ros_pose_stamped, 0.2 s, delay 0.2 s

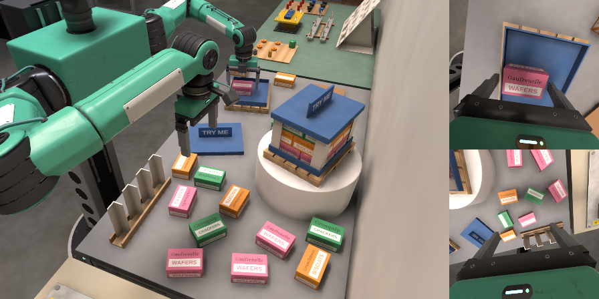R 491 -101 286, 0 0 -100, 0 -100 0, 110. L 313 506 67, 0 0 -100, 94 34 0, 106. Base. Camera 832 -608 778, -36 66 -66, 88 48 0
right_pose: {position: {x: 0.4907, y: -0.1009, z: 0.2864}, orientation: {x: 1.000, y: 0.000, z: -0.001, w: 0.001}}
right_gripper: {position: 0.1100}
left_pose: {position: {x: 0.3129, y: 0.5064, z: 0.0671}, orientation: {x: 0.574, y: 0.819, z: 0.002, w: 0.001}}
left_gripper: {position: 0.1064}
base: {forward: 0.0000, left: 0.0000, turn_left: 0.000}

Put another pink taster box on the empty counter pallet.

right_pose: {position: {x: 0.4916, y: -0.1111, z: 0.2897}, orientation: {x: 1.000, y: 0.000, z: -0.001, w: 0.000}}
left_pose: {position: {x: 0.3146, y: 0.5024, z: 0.0757}, orientation: {x: 0.571, y: 0.821, z: -0.001, w: 0.000}}
